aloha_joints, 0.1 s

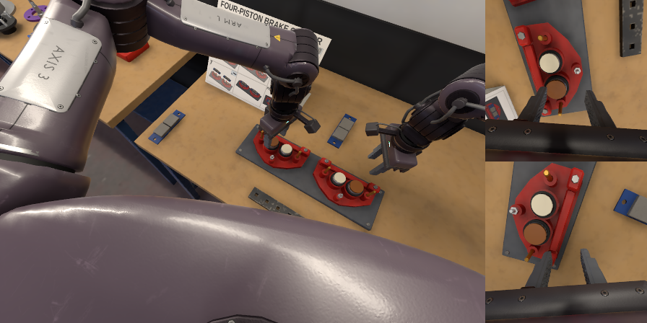R joints 104 65 -118 110 -73 0 43, 427 -319 126, 0 0 -100, 100 1 0, 41. L joints 100 5 -114 88 -67 11 45, 459 -27 129, 0 -1 -100, -78 62 0, 56. Torso joints 829. Base. Camera 117 9 658, 42 8 -90, 19 -98 0
[1.752, 0.083, -1.983, 1.531, -1.173, 0.192, 0.778, 0.51, 1.813, 1.140, -2.068, 1.924, -1.275, -0.006, 0.748, 0.38, 0.829, 0.000, 0.000, 0.000]

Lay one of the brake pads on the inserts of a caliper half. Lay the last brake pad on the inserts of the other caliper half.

[1.807, 0.217, -2.055, 1.641, -1.119, 0.198, 0.576, 0.66, 1.771, 0.996, -2.076, 1.742, -1.219, 0.048, 0.465, 0.66, 0.829, 0.000, 0.000, -0.001]
